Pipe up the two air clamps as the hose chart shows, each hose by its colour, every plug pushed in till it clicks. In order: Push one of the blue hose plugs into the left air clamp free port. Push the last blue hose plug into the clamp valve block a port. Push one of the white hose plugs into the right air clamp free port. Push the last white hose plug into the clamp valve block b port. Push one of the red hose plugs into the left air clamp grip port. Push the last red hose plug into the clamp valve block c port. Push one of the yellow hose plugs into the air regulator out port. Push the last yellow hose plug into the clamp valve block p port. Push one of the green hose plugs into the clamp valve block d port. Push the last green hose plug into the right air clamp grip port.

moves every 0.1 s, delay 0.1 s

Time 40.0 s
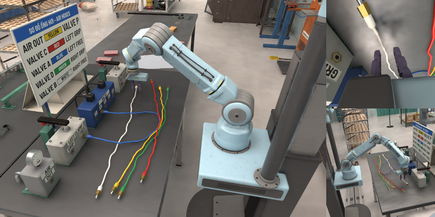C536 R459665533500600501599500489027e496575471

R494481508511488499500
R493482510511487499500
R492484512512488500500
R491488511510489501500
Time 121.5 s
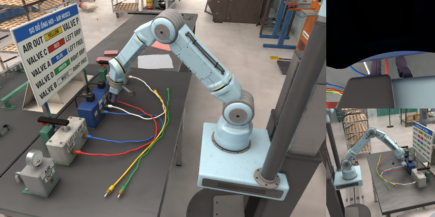C536 R438663495474596504518501598027e505561461

hold
R502494499
R505487495501500500500
R510479482501499500500
R514477468500496500500
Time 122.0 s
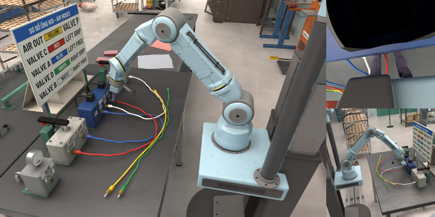C536 R439659494474596505518500598027e508557458

R516480458500490500500
R515485451500485500500
R513490447500483499500
R512494446500482499500
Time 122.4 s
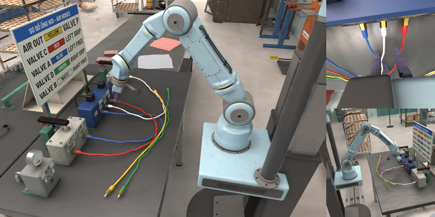C536 R446651474473596500502500600027e518548450

R511497446500481500500
R511499444499481500500
R510500446500481500500
R509501445500481499500
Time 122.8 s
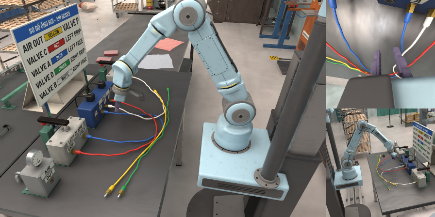C536 R451650451474596493474500597027e523544444

R509502445500482499500
R509503445499481500500
R509504445499481500500
R509504446500481500500
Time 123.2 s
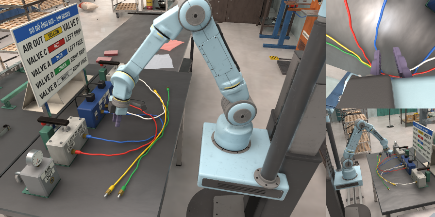C536 R456651427478596486447500585027e524544438

R509505445500481500500
R508506445500482500500e495505479
R508506446500482500500e493506478
R509506447500482500500e492507480
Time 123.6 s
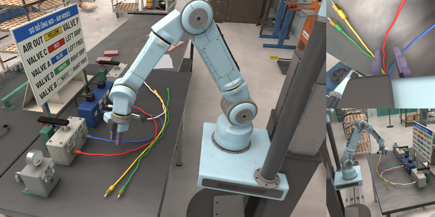C536 R460653403482597481426500567027e522545429

R509506450500485500500e493507480
R507506454500489500500e494508480
R506504465499493500500e496506483
R504502479e499503489
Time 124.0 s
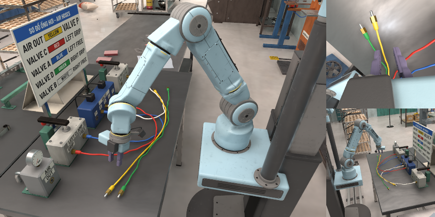C536 R464656382487597478414500551027e520548421

R502501491
hold
hold
hold
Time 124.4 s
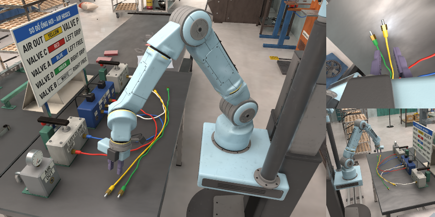C536 R464656378487596477413500550027e520549420

hold
R497504497
R494511493500499500500
R491522490500498500500
R491530489500497500500
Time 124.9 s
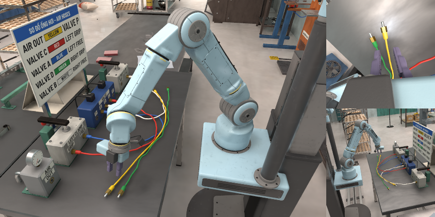C536 R462660376487596477413500549027e515552417

R493529492
R496524496500499500500
R499517499
R499512500
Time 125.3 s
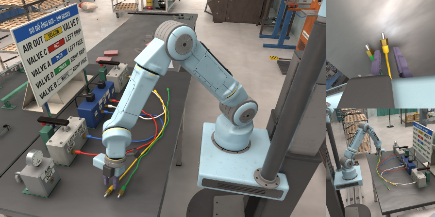C536 R460671374488597477411500546027e508559414

hold
R500501500
R500501500500500500474
hold
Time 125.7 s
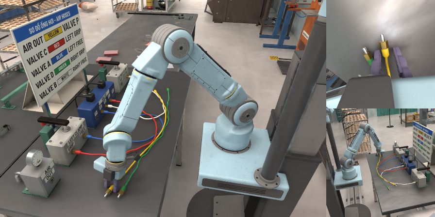C536 R460673374488597477411500547027e507560414

hold
hold
hold
hold
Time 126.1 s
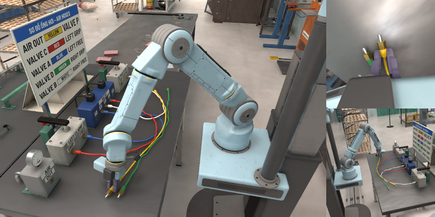C536 R460673374488597477411500546013e507560414

hold
hold
R500494500
R499486499500501500500
R496478499500507500500
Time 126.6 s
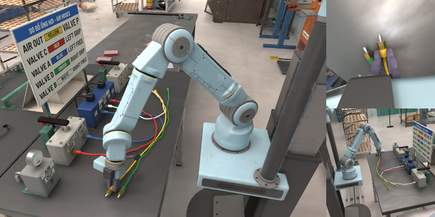C536 R460670374488596477412500547013e509558415

R494475499500513500500
R492476498500516500500
R490480498500518500500
R487483498500520500500
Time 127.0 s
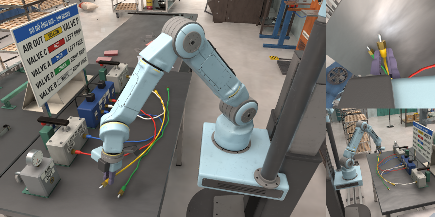C536 R456661373483596480425500566013e516554411

R486485498500519500500
R485487498500517500500
R486490498500515500500
R492495498500509500500
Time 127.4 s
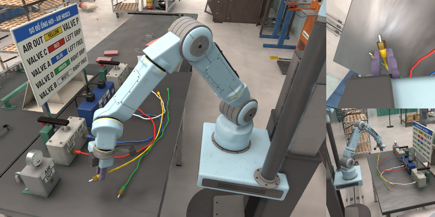C536 R450655372478596485445501584013e519554405

hold
hold
hold
R493499500500506500500
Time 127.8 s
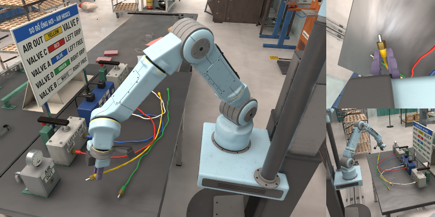C536 R450654372478596486447501585013e519554404

R486497499500512500500
R481498497501516500500
R481499497501517501500
R480501498500518501500
